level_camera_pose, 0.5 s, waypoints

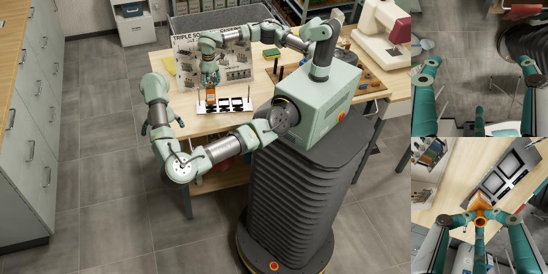R -25 1084 1341, 1 100 -1, 24 -1 -97, 16, tips 0 -15 145, 15 9 146, -14 8 145. L -186 915 841, 0 100 0, 72 0 69, 142, tips 0 82 147, 71 -41 147, -71 -41 147. Base. Camera 1231, -3 74 67, 100 4 0
R494771585501600499524499403016t500500500i500500500m500500500 L453729460500600500572500569142t500500500i500500500m500500500 B500500500

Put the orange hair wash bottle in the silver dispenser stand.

R494776585501600499523499403001t501518490i475486483m524489485 B500501500
